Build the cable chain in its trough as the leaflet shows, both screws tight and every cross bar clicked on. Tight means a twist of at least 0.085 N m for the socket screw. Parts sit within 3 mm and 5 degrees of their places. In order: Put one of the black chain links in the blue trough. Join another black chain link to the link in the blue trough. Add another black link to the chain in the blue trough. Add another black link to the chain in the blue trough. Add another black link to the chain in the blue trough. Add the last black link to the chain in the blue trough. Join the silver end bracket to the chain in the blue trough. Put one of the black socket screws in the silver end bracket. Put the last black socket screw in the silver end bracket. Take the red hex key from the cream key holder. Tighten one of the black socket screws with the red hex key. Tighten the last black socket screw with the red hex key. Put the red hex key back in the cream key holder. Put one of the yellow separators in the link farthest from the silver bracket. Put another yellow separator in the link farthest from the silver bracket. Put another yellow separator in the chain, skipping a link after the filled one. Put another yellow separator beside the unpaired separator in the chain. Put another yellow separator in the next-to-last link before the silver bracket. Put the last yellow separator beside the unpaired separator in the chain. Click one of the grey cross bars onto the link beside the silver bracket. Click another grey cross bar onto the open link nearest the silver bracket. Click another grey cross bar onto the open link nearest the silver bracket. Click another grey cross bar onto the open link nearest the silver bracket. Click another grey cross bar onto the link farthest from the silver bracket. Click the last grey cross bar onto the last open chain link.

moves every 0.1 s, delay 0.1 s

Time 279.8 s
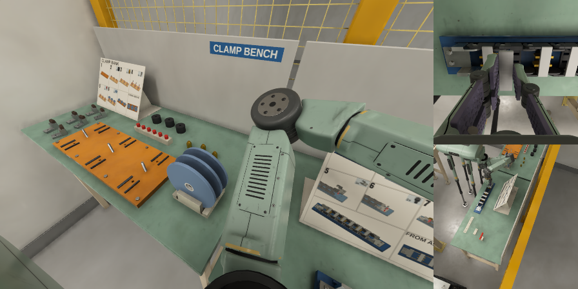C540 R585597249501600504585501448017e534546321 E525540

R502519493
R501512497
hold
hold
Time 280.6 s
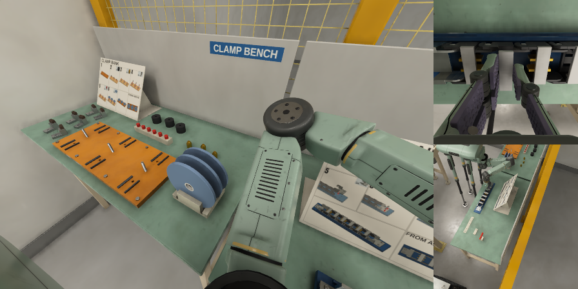C540 R587606246502600503585500448017e539550321 E525540

R501502500
R500503500
R500505500
R500506500
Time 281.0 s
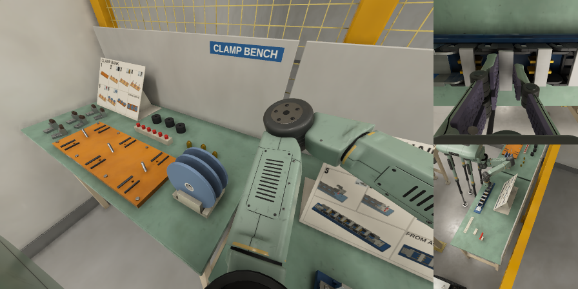C540 R587607246502600503585500448017e539550321 E525540

R500506500
R500507500
R500508500
R500508500
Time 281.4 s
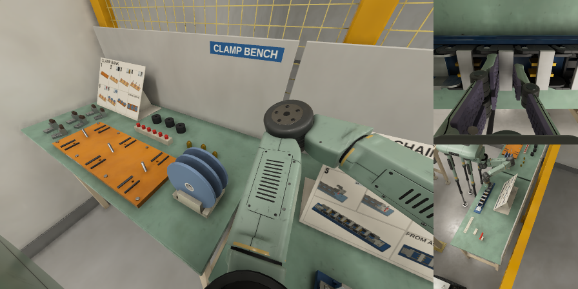C540 R587609246502600503585500448017e540551322 E525540

R500509500
hold
R500508500
R500505500
R500501500
R500499500
R500497500
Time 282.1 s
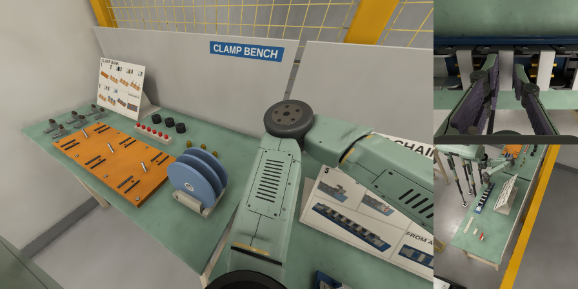C540 R587609246502600503585500448017e539551322 E525540

hold
hold
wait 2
R500501500500500500510
R500502500500500500505
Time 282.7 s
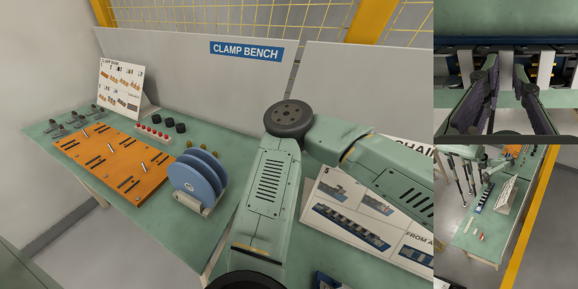C540 R587608246502600503585500448017e539551322 E525540

R500501500
hold
hold
hold
R500492500
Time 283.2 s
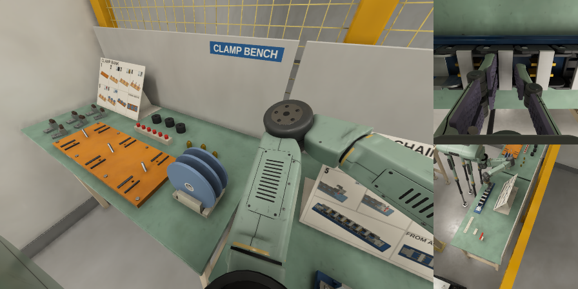C540 R587609246502600503585500448022e539551322 E525540

R500484499500500500511
R498477495
R496472489499500500535
R495464482499500501500
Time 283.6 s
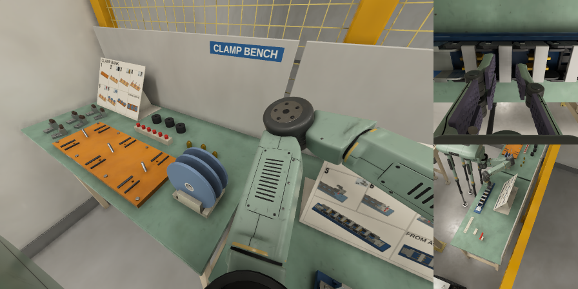C540 R586601245502600503585500448033e539547320 E525540

R494459477499500501533
R493461476499500501500e519491486
R493465479498500501500e521497487
R496476485e513495490
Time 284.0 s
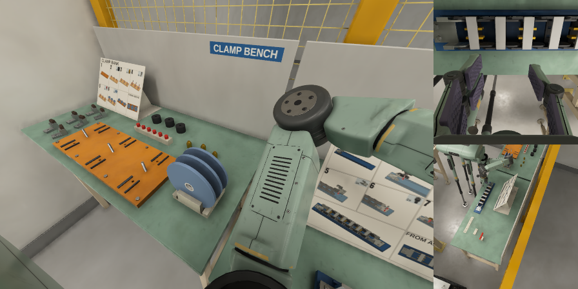C540 R584586236501600501586500448063e544542315 E525540

R497487489
R498495494
hold
hold
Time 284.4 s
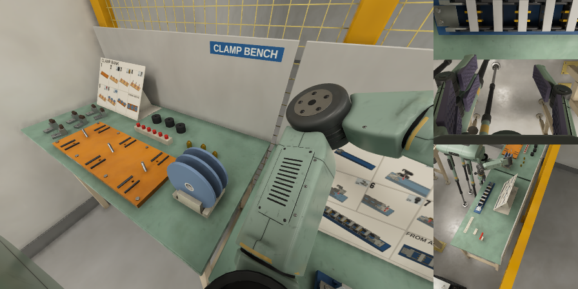C540 R582578231501600500586500448070e547539312 E525540

hold
hold
hold
hold
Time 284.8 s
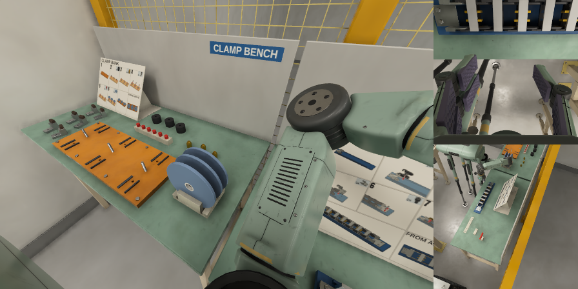C540 R582579231500600500586500448070e548539312 E525540

hold
hold
hold
hold
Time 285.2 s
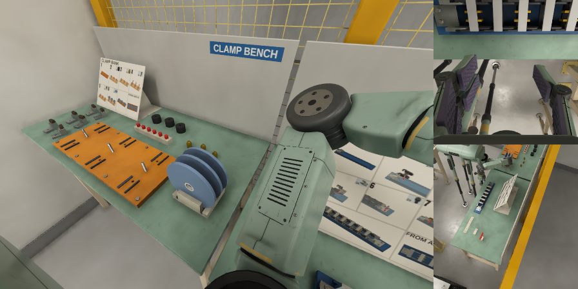C540 R582579231500600500586500448070e547539312 E525540

done
